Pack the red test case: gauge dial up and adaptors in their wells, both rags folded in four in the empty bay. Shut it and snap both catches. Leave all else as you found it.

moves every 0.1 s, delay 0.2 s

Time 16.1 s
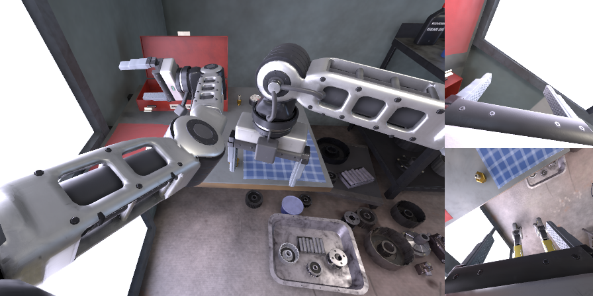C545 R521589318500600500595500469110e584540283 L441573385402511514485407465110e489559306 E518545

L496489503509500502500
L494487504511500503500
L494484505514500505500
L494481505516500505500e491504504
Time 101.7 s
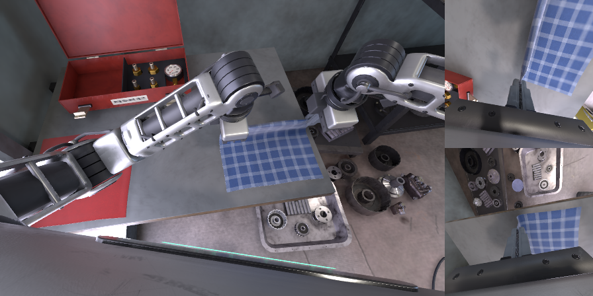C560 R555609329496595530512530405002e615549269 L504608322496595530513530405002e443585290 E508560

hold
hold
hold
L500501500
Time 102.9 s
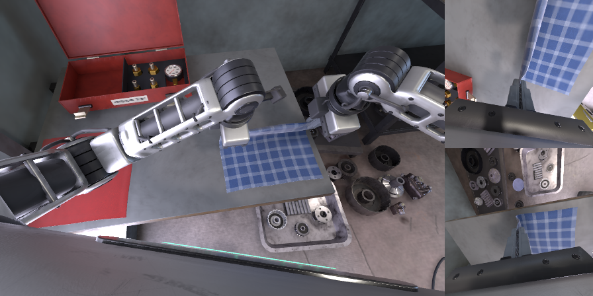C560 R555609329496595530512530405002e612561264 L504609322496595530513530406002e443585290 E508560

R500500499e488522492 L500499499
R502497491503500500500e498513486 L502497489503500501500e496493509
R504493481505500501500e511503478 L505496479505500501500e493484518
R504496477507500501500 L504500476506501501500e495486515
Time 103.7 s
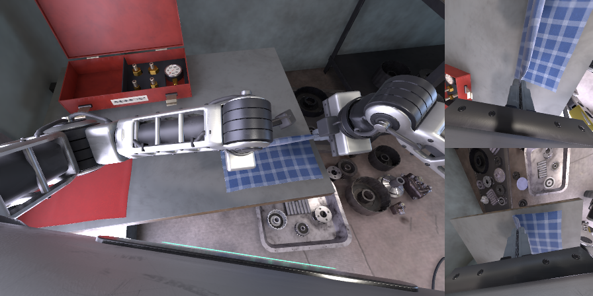C560 R557609318494591541512541410002e614571247 L506609310494591541512541410002e441579296 E508560

R501514486506500501500 L502514486507500501500e506503497
R501516488506500501500 L502515488506500501500
R501517490507500501500 L502516490506500501500
R500517492507500501500 L501517494506500501500
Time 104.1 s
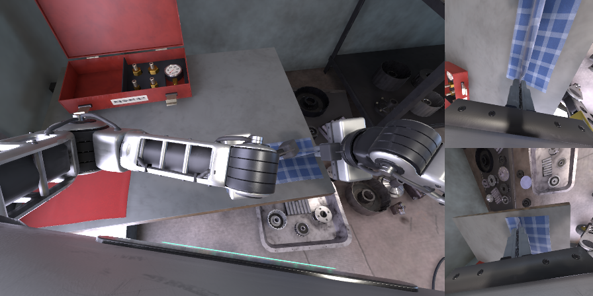C560 R558614312493587548511549413002e616570239 L507614304493587549511549414002e443580296 E508560

R499516495506500501500e498504482 L501517497506500501500
R500511498e497504488 L500511498504500501500
R500504499e499502495 L500504499
R500500500501500500500
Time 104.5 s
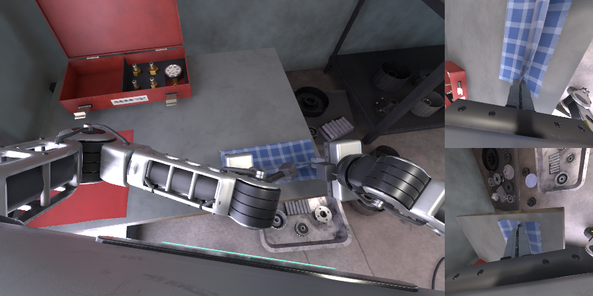C560 R558621309491582556511557418002e617571230 L508622302491582556510557418002e444583294 E508560

hold
hold
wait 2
R500498499500500500527 L500497499500500500528
R500495499 L500494498
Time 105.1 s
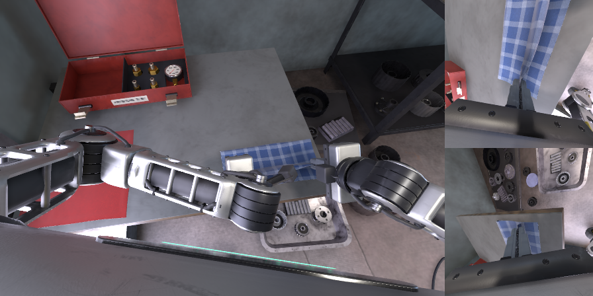C560 R558622309491582557511557419002e616571229 L508622301491582556510557419002e444583293 E508560

R500494498 L500494497e503495506
R500495497 L500495497e505492510
Le503494507
L500500499500500500500
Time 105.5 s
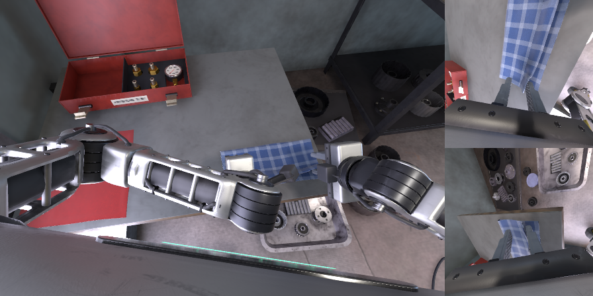C560 R558620308491582557511558419029e617571229 L508620301491582556510557419030e445582294 E508560

hold
L500500500
R500499500499500500518 L500499500499500500510
R501495497494500499500 L501495496495500499500e500497503
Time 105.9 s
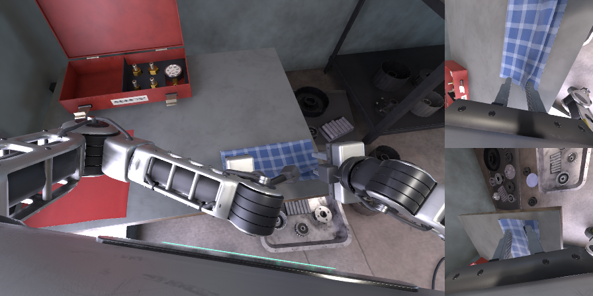C560 R558619308491582557511558419029e617570229 L508619300491582557510557419030e446580296 E508560

R501490493490500498500 L502490493491500498500e499494506
R501488492488500498500 L502488492488500498500e499494506
R502488493488499498500 L501488494488499498500e497493507
R501489498490493496500 L499487505490497496500e492486512
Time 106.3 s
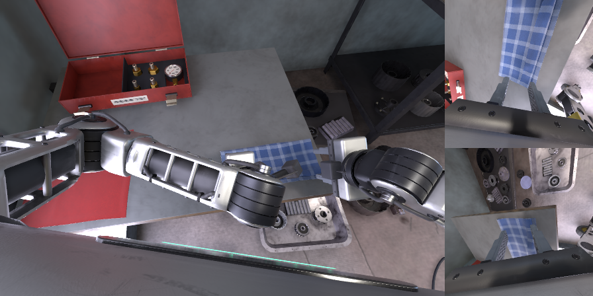C560 R558616305493587548512548413047e618570232 L508616298493587548511549414040e446579297 E508560

R499490503492487494500 L497486517491495494500e485478518
R499492505493484493500 L496486522492494494500e482473519
R499492505494483493500 L496488523492493494500e482473516
R499491505494483494500 L495493525494493495500e481481509
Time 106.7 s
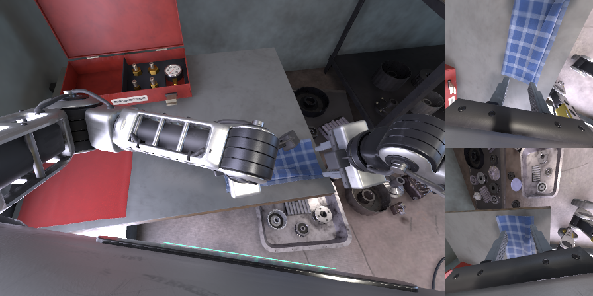C560 R558611305494594534527534410047e617569240 L507610302497594534519534408040e442572303 E508560

R499492505494484494500 L493498528496493495500e481491503
R499497505495484495500 L492500530496493495500
R499501504496484496500 L492500530496493495500
R499502503497484497500 L493500529497493495500
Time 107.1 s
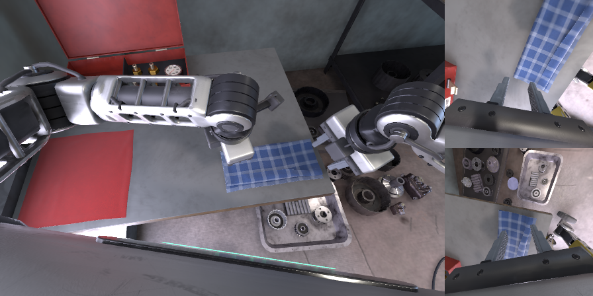C560 R558608307496597524552523418047e616567248 L505608313501597526531524408040e434564307 E508560

R498503503497483498500 L492500529497493495500
R499503503498483498500 L492500530497493495500
R499503503498484498500 L493500531497493496500
R500502503497484498500 L493500530497493496500
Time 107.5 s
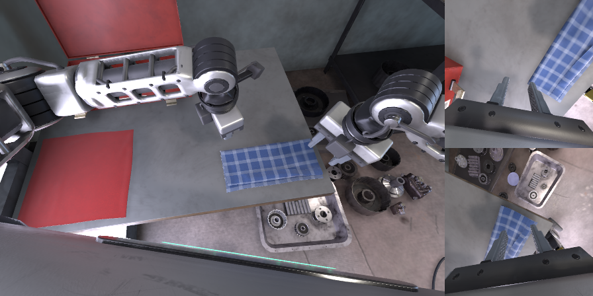C560 R557609309495598518572516433047e615566252 L501607327507598521543516411040e427563306 E508560

R499502503497483498500 L493499529497493495500
R499503503497483497500 L493499529497492495500e498501498
R500503503498484497500 L492499529497492495500
R500503503498484498500 L492501528497493495500
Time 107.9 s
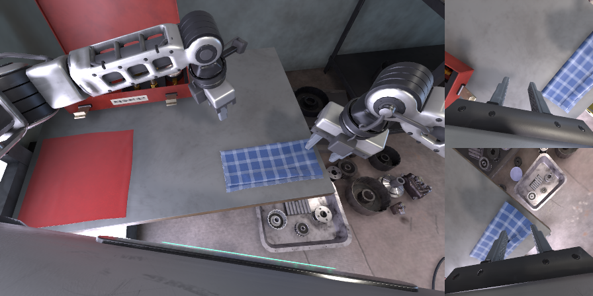C560 R557610310494599512588511453047e614565255 L498607340511598517553508416040e425561306 E508560

R499502503497484498500 L493501527498494496500
R499502503497483497500 L496500516499496498500
R500502503497483497500
R499502503497484498500 L500500500
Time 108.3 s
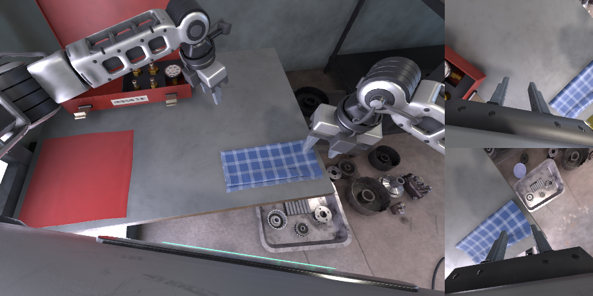C560 R557612311496600506598505480047e613564260 L495608352516598513562500422040e426561307 E508560

R499503504497484498500 L499500500500500500500
R500503504498484497500
R500502503498485498500
R500501502498490499500
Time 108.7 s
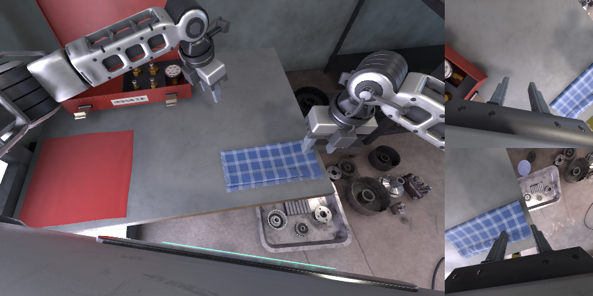C560 R557613313498600502600502502047e611564263 L495608352516598514562500422040e425561307 E508560

hold
hold
hold
R486503499501501500540
R472507498501501500540e483514510
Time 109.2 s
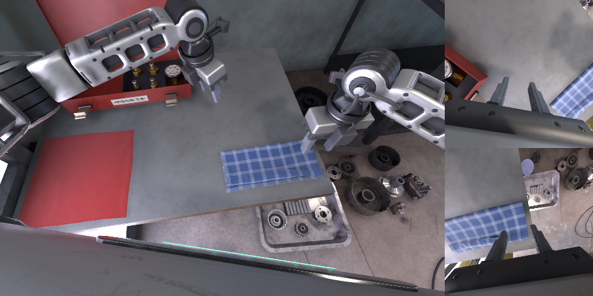C560 R557613314500600499599500514047e610563265 L495608352516598514562500422040e425561307 E508560

R467508497500500500540
R468507497500500500522
R468507497
R469507496501500500500
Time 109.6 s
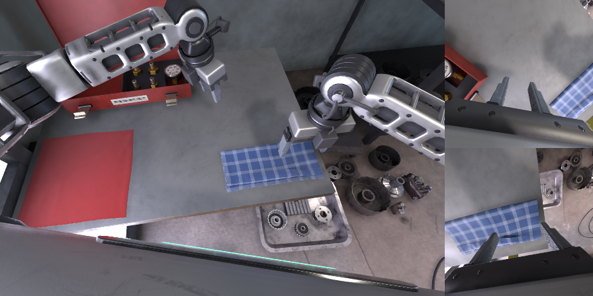C560 R547615313500600500599500513102e604567269 L495608352516598513562500422040e425561307 E508560

R478508497
R489509498
R493510498
R493509498
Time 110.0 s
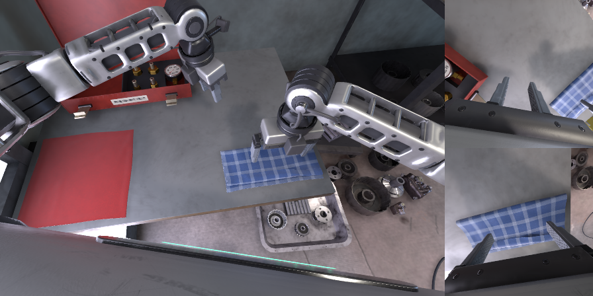C560 R534619311500600501599500513110e596571274 L495607352516598514562500422040e425561307 E508560

R496507499
R499506500
R500505500
R500504500
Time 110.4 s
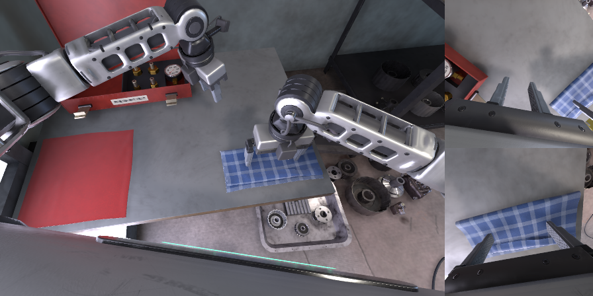C560 R532623311500600501599500513110e594573274 L495607352516598514562500422040e425561307 E508560

hold
hold
hold
R501499494
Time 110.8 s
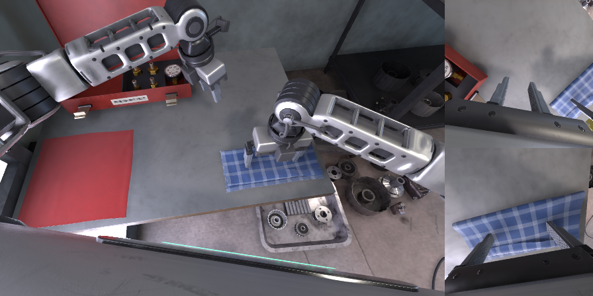C560 R532624311500600501599500513110e594573273 L495607352516598514562500422040e425561307 E508560

R502499488
R503500487
R503500489499500500500
R502500490
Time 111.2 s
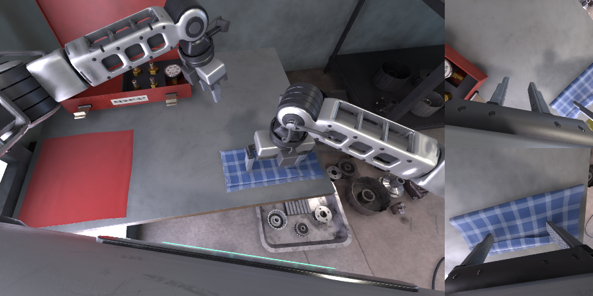C560 R532624308500600501599500513110e595573272 L495607352516598514562500422040e425561307 E508560

R501500490e502504493
R501500490
R502500490
hold
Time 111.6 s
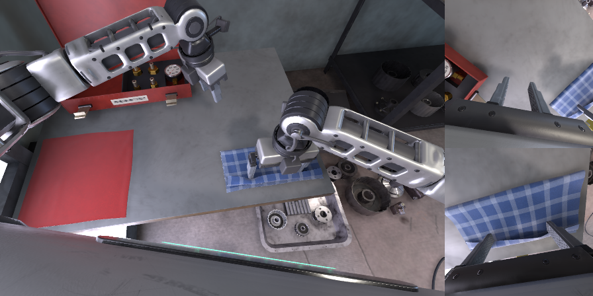C560 R533624302500600500599500513110e597575269 L495608352516598514562500422040e425561307 E508560

R501500498
hold
hold
hold
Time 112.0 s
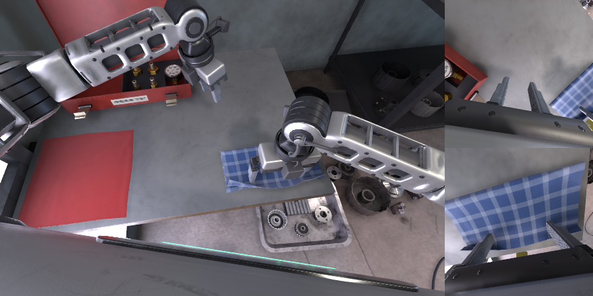C560 R534624301500600500599500513110e598575268 L495608352516598514562500422040e425561307 E508560

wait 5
R510500501
R520500501
R523500501
R521500501
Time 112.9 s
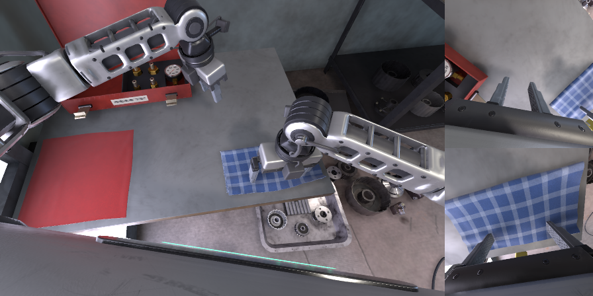C560 R535624301500600500599500513110e599574267 L495608352516598514562500422040e425561307 E508560

R516501494
R509501487
R506501484
R506500485
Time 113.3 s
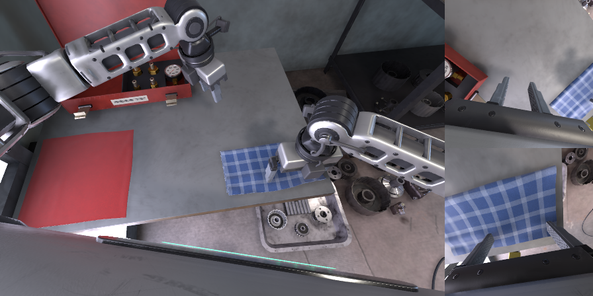C560 R544624300500600500599500513110e606571262 L495608352516598513562500422040e425561307 E508560

R505494487
R504488490
R505485498
R506485507
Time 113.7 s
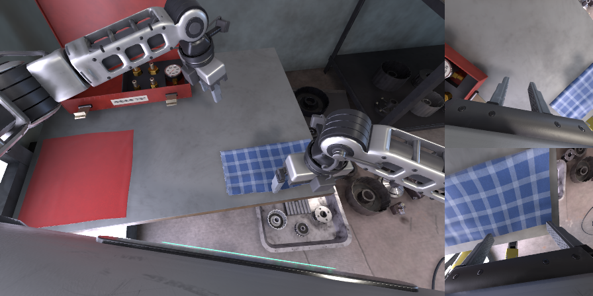C560 R547622293500600500599500513110e611569258 L495608352516598514562500422040e425561307 E508560

R508484512
R508485511
R504491507
R501498502
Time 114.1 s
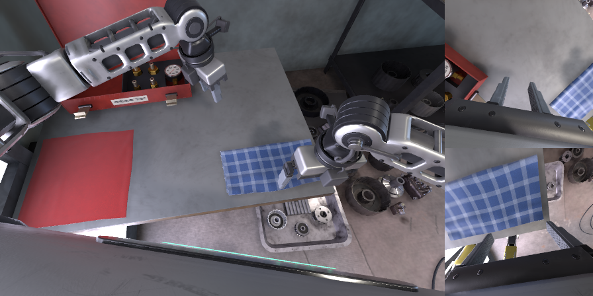C560 R550616295500600500599500513110e612566259 L495608352516598514562500422040e425561307 E508560

hold
hold
R506500510500500500460
R511500519500500500460
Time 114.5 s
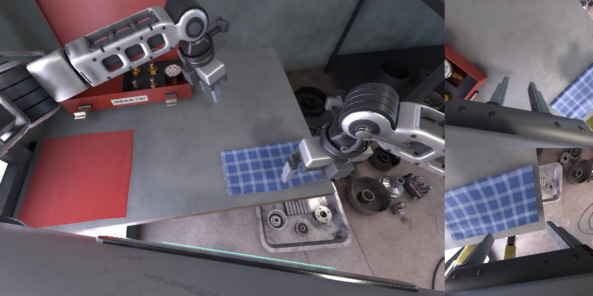C560 R551614297500600500599500513110e612565260 L495608352516598514562500422040e425561307 E508560

R512499522500500500460
R511500521500500500472
R508503519
R504507515
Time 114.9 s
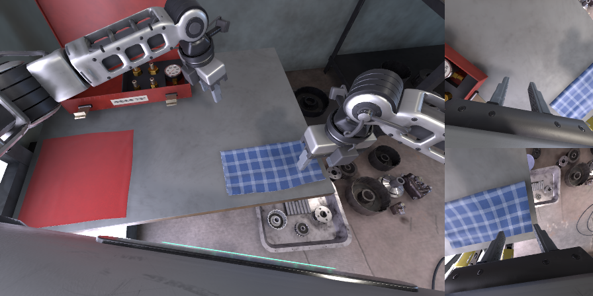C560 R555614305500600500599500513045e613563261 L495608352516598514562500422040e425561307 E508560

R503509513
R502509512
R501505507
hold
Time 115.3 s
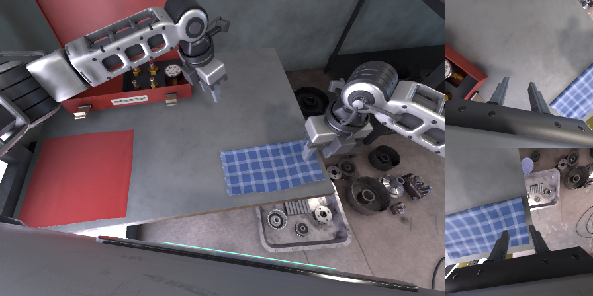C560 R557617312500600500599500513041e611563263 L495608352516598514562500422040e425561307 E508560

R500500501
hold
R500502500
R501509499500501502500e500506494
R502517499500501504500
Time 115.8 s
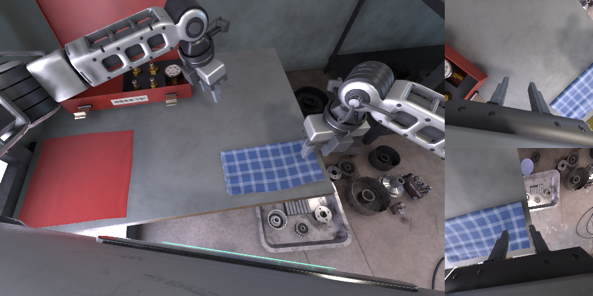C560 R557618313500600500599500513041e610564264 L495608352516598514562500422040e425561307 E508560

R502515500
R501509500
R499506500
R500506500
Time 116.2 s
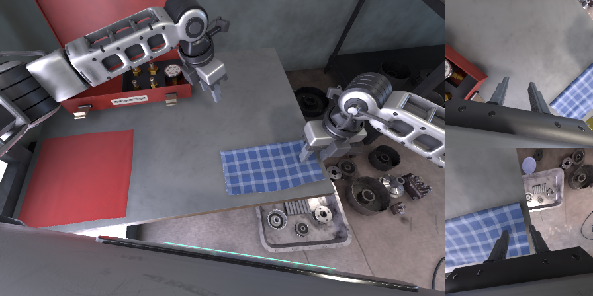C560 R558624313496600500599504513041e610566261 L495608352516598514562500422040e425561307 E508560

hold
hold
hold
R500502500499500500460
R500502500499500500460
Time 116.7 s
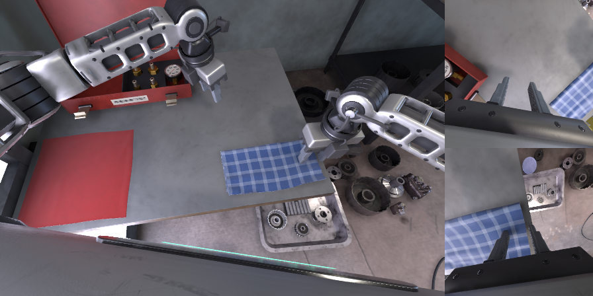C560 R558625313496600500599504513041e610566261 L495607352516598514562500422040e425561307 E508560

R501502499500500500490
R501503499500500500495
hold
hold
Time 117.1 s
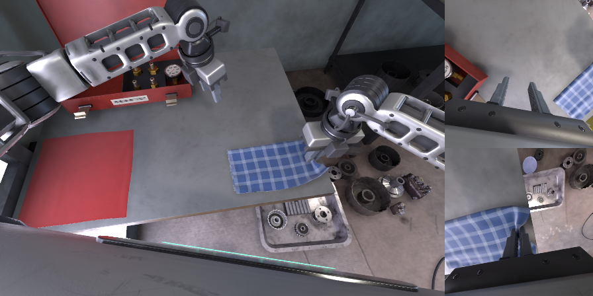C560 R558625313496600500599504513015e610566261 L495608352516598514562500422040e425561307 E508560

hold
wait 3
R500492499500500498500
R499483498500500495500
R495479498501500495500
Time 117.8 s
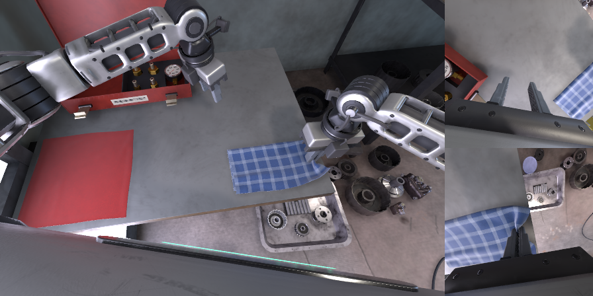C560 R558625313496600500599504513003e610566261 L495608352516598514562500422040e425561307 E508560

R491480498501500495500 L500500500
R488481499500500495500
R486483498500500495500
R483485498501500494500
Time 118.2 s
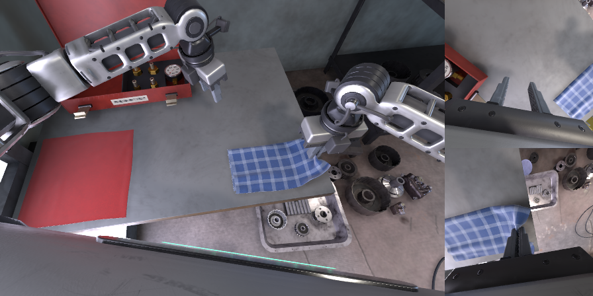C560 R555616312504600501599496513003e608564267 L495607352516598514562500422040e425561307 E508560

R481487498501500494500e484498519
R479489496500500495500e485493521
R480491496500500496500e486491521
R487494497501500497500e491494513
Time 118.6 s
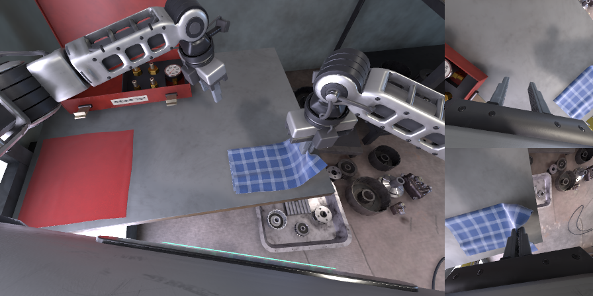C560 R548610311511599502599488512003e603564273 L495608352516598514562500422040e425561307 E508560

R496498499
hold
hold
hold
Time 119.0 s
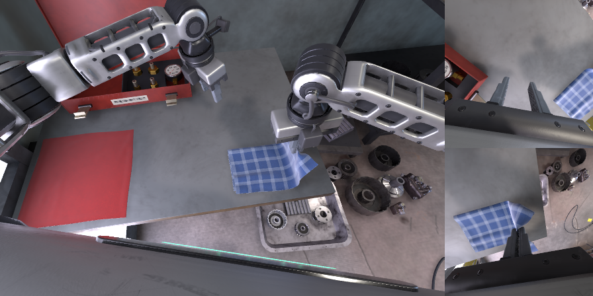C560 R543607310516599503598484512003e599561279 L495607352516598514562500422040e426561307 E508560

R500500500
R494498499500500497500
R484495499500500493500e481493519
R477495498501500491500e473487526
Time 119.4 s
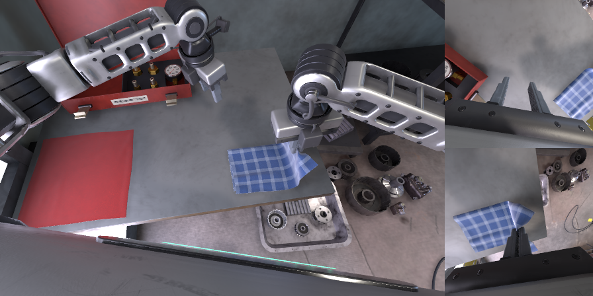C560 R542607310516599503598484512003e599562278 L495608352516598514562500422040e425561307 E508560

R476499497502500490500e470488525
R477503496501500491500e468490522
R477505496501500492500e467491519
R478506496501500491500e466491516
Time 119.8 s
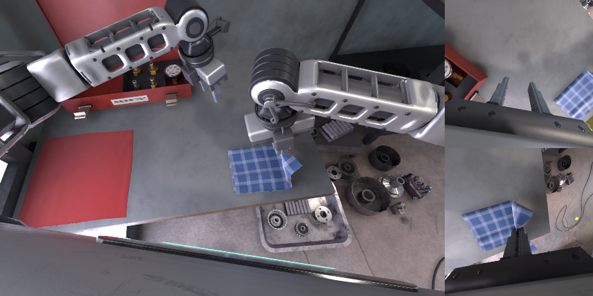C560 R533606309530595504595470512003e588558288 L495608352516598513562500422040e425561307 E508560

R480509497501500491500e466492514
R482511497502500492500e467492511
R484512497502500492500e467493508
R486514497501500491500e467494506
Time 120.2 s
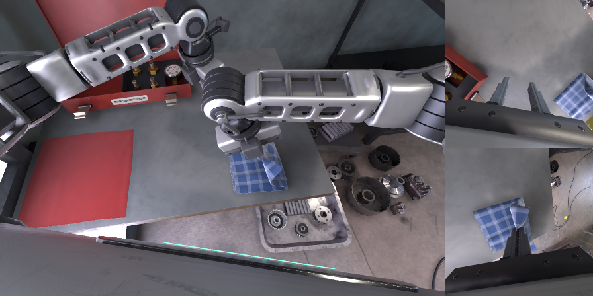C560 R523610307542590506590457511003e573553296 L495607352516598514562500422040e425561307 E508560

R488516498501499491500e468496504 L500501500
R491516499501499492500e470496502
R494518499501500492500e472497501
R497514500502500493500e478499500
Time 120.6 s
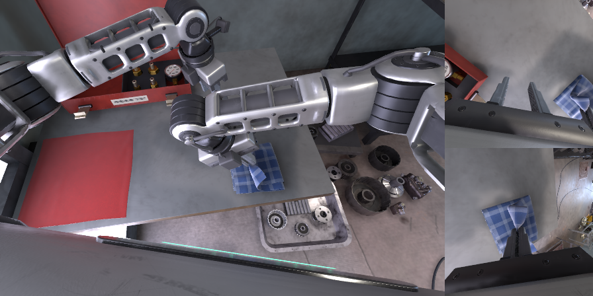C560 R518617306554583508583445511003e559551298 L495608352516598513562500422040e426561307 E508560

R499506500e490500499
hold
hold
hold
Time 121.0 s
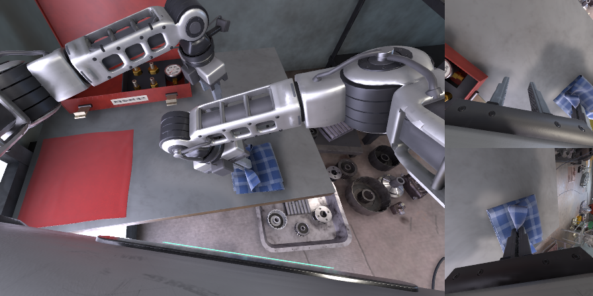C560 R516621306561579509578438509003e550551298 L495608352516598514562500422040e426561307 E508560

hold
R500498500499501500520
R500496501498501499500e497493502
hold
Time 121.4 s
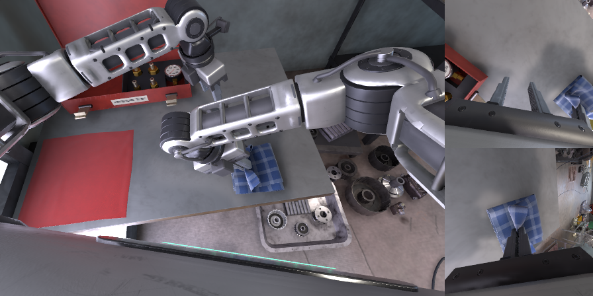C560 R516621306561579509578439509006e550551298 L495608352516598514562500422040e425561307 E508560

R499499500
hold
hold
hold
hold
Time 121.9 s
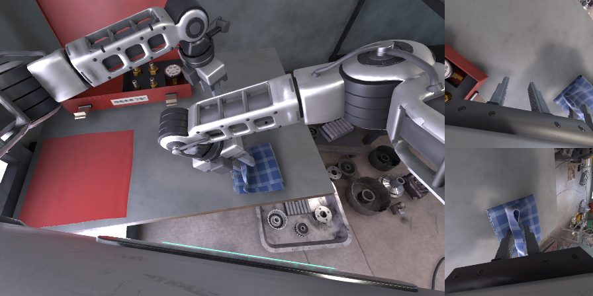C560 R516620306561579508578438510023e549549299 L495608352516598514562500422040e425561307 E508560

R499501500499500507500e510492503
R498502499498500514500e520486506
R498502499498500516500e526489504
R496502499498500516500
R495503499498500516500
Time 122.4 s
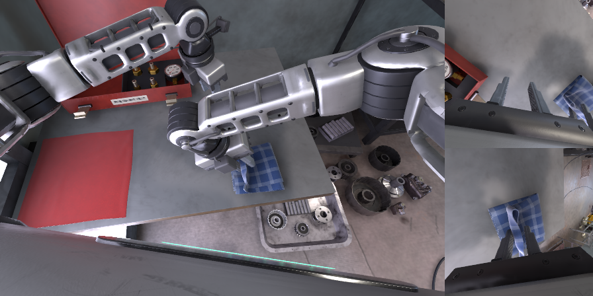C560 R516620306550586506586449511023e553545300 L495607352516598513562500422040e425561307 E508560

R495503499498500516500
R495502499498500515500
R494502499498500514500
R491502499498500513500
